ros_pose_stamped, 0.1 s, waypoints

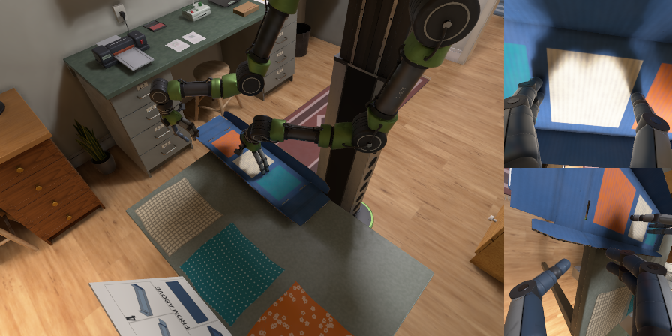R 441 -440 62, -24 55 -80, -29 75 60, 52, tips 0 -35 145, 12 34 147, -12 34 147. L 318 -184 16, 0 0 -100, 2 -100 0, 126, tips 0 74 146, 12 -73 147, -12 -74 146. Base. Camera 823 464 950, -39 -51 -77, -74 67 -7
right_pose: {position: {x: 0.4410, y: -0.4404, z: 0.0616}, orientation: {x: 0.180, y: -0.932, z: -0.306, w: 0.069}}
right_gripper: {position: 0.0520}
right_thumb: {thumb_x: 0.0000, thumb_y: -0.0350, thumb_z: 0.1449}
right_index: {index_x: 0.0115, index_y: 0.0341, index_z: 0.1466}
right_middle: {middle_x: -0.0115, middle_y: 0.0341, middle_z: 0.1466}
left_pose: {position: {x: 0.3176, y: -0.1845, z: 0.0161}, orientation: {x: -1.000, y: -0.008, z: 0.000, w: 0.002}}
left_gripper: {position: 0.1261}
left_thumb: {thumb_x: 0.0000, thumb_y: 0.0742, thumb_z: 0.1459}
left_index: {index_x: 0.0115, index_y: -0.0735, index_z: 0.1465}
left_middle: {middle_x: -0.0115, middle_y: -0.0737, middle_z: 0.1465}
base: {forward: 0.0000, left: 0.0000, turn_left: 0.000}

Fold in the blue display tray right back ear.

right_pose: {position: {x: 0.4418, y: -0.4452, z: 0.0605}, orientation: {x: 0.175, y: -0.934, z: -0.304, w: 0.065}}
right_gripper: {position: 0.0510}
right_thumb: {thumb_x: 0.0000, thumb_y: -0.0346, thumb_z: 0.1450}
right_index: {index_x: 0.0115, index_y: 0.0334, index_z: 0.1461}
right_middle: {middle_x: -0.0115, middle_y: 0.0334, middle_z: 0.1461}
left_pose: {position: {x: 0.3190, y: -0.1799, z: 0.0009}, orientation: {x: -1.000, y: -0.010, z: -0.002, w: 0.005}}
left_gripper: {position: 0.1162}
left_thumb: {thumb_x: 0.0000, thumb_y: 0.0654, thumb_z: 0.1490}
left_index: {index_x: 0.0115, index_y: -0.0633, index_z: 0.1507}
left_middle: {middle_x: -0.0115, middle_y: -0.0652, middle_z: 0.1491}
base: {forward: 0.0007, left: -0.0006, turn_left: 0.000}
